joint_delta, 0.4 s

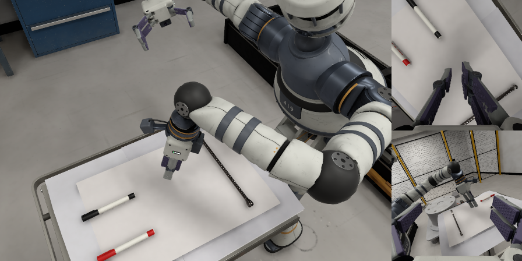R joints 149 95 77 120 -13 -52 136, 361 -204 1047, 28 96 -7, 91 -29 -31, 120. L joints 129 25 94 90 96 86 27, 494 48 868, 19 -16 -97, -63 -78 1, 19. Torso joints 353. Camera 673 486 1512, -33 -59 -74, -87 50 -1

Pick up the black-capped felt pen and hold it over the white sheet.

R500500500500501500499500 L495451488387460460605500
